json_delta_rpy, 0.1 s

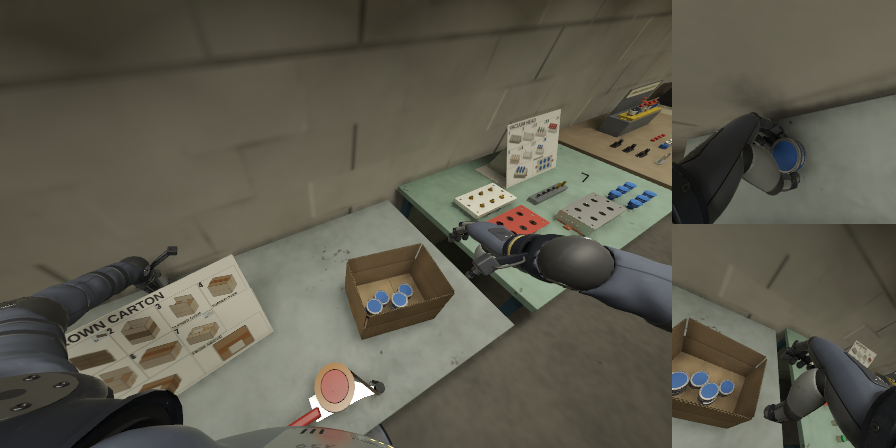R 479 -229 1135, 17 4 -98, 95 26 18, 76, tips 15 1 125, 21 92 125, 4 92 126, -13 93 122, -27 91 109. L 416 666 803, -12 -22 -97, -47 -85 26, 51, tips 15 -14 124, 21 -81 125, 4 -80 125, -13 -77 122, -28 -80 109. Base. Head 9 47. Camera 128 12 1572, 67 11 -73, 16 -99 0

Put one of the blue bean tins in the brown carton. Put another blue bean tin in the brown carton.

{"left": {"grip": 0.35, "thumb": {"thumb_x": 1.0, "thumb_y": -8.1, "thumb_z": -5.1}, "index": {"index_x": 0.0, "index_y": 4.7, "index_z": -2.1}, "middle": {"middle_x": 0.0, "middle_y": 3.1, "middle_z": -1.2}}}
